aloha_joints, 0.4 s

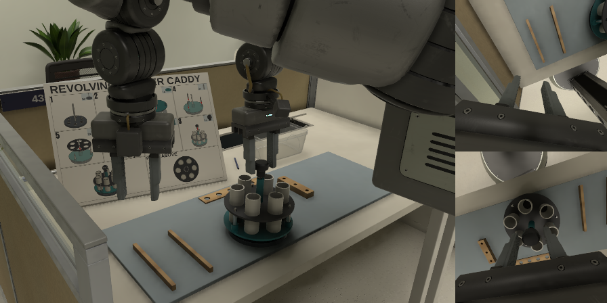R joints 99 1 -112 100 -66 10 18, 443 -16 914, -9 2 -100, 18 98 0, 44. L joints 108 39 -118 121 -69 4 125, 451 270 956, 0 0 -100, -71 -71 0, 40. Torso joints 752. Base. Camera -40 581 1268, 64 -66 -39, -71 -70 3
[1.889, 0.682, -2.051, 2.120, -1.207, 0.067, 2.179, 0.36, 1.726, 0.023, -1.949, 1.740, -1.147, 0.182, 0.315, 0.40, 0.752, 0.000, 0.000, 0.000]

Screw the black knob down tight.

[1.889, 0.682, -2.051, 2.122, -1.207, 0.067, 2.179, 0.36, 1.777, 0.031, -1.914, 1.792, -1.174, 0.184, 0.360, 0.40, 0.753, 0.000, 0.000, 0.000]
